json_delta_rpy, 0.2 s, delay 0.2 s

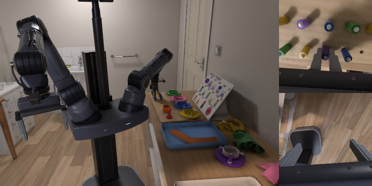R 409 -344 1099, 0 0 -100, 0 -100 0, 110. L -303 570 799, 0 0 -100, 91 -41 0, 14. Base. Camera 1014 -330 1410, -82 46 -34, 50 87 -3

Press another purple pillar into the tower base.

{"left": {"position": {"x": 3.0, "y": 0.2, "z": 29.9}, "grip": 0.00}}
